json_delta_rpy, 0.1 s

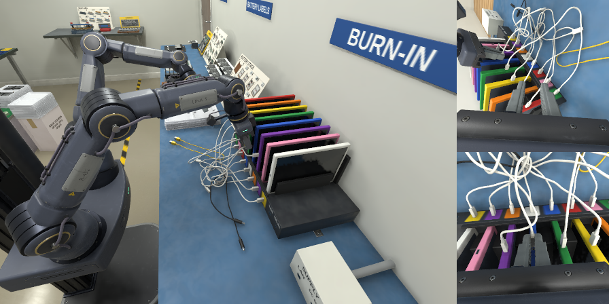R 647 -35 155, 31 0 -95, 1 100 0, 6. L 539 189 199, 36 -70 -61, -28 55 -79, 24. Base. Camera 432 -585 607, 20 74 -64, 97 -24 1

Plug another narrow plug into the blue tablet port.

{"right": {"position": {"x": 0.9, "y": -0.1, "z": 0.3}, "grip": 0.03}}
